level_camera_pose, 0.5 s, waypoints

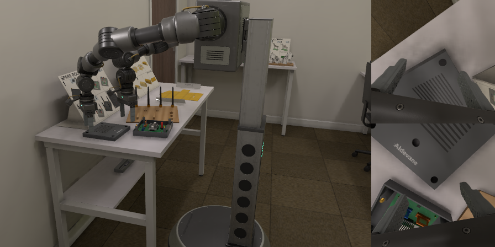R -281 525 1536, 0 100 0, -65 0 76, 86. L -447 540 1428, 0 100 0, -48 0 88, 86. Base. Camera 596, 1 34 94, 100 -2 0
R430631634500600500435500576086 L388635607500600500452500588086 B500500500

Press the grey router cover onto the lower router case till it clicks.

R428637634500600500451500587086 L385637610500600500451500587086
